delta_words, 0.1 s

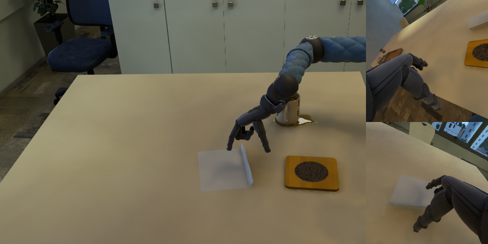R 124 855 1163, -6 97 -25, -95 2 30, 69, tips 17 -12 122, 29 103 124, 6 44 75, -13 40 67. L 492 752 939, 0 100 0, 80 0 59, 96, tips 17 13 122, 29 -106 123, 6 -107 125, -18 -107 121. Camera 926, -5 54 84, 100 9 0

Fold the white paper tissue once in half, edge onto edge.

R left 1 down 6 near 1 close 17t500511501i499484501m500500500r500500500 L right 0 tipaway 0
